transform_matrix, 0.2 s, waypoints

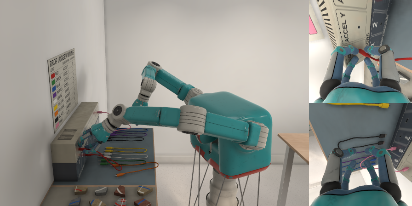R 427 -242 107, 33 -9 -94, 44 -87 24, 31, tips 0 -23 123, 23 0 123, 0 22 123, -23 0 123. L 713 52 135, 73 -22 -65, -64 -54 -54, 24, tips 0 21 121, 15 0 119, 0 -16 120, -22 0 121. Base. Camera 771 1154 650, -30 -91 -29, -95 30 2
right matrix: 0.836 0.437 0.332 0.427 0.490 -0.867 -0.089 -0.242 0.249 0.237 -0.939 0.107; gripper: 0.031; thumb: 0.000 -0.023 0.123; index: 0.023 0.000 0.123; middle: 0.000 0.022 0.123; ring: -0.023 0.000 0.123
left matrix: 0.231 -0.642 0.731 0.713 -0.812 -0.541 -0.219 0.052 0.536 -0.544 -0.646 0.135; gripper: 0.024; thumb: 0.000 0.021 0.121; index: 0.015 0.000 0.119; middle: 0.000 -0.016 0.120; ring: -0.022 0.000 0.121
base: 0.000 0.000 0.000

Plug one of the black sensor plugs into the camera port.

right matrix: 0.835 0.437 0.333 0.427 0.490 -0.867 -0.089 -0.242 0.250 0.238 -0.939 0.107; gripper: 0.032; index: 0.022 0.000 0.123
left matrix: 0.233 -0.640 0.732 0.699 -0.811 -0.543 -0.216 0.056 0.536 -0.544 -0.646 0.149; gripper: 0.037; thumb: 0.000 0.026 0.123; index: 0.024 0.000 0.123; middle: 0.000 -0.024 0.123; ring: -0.026 0.000 0.123
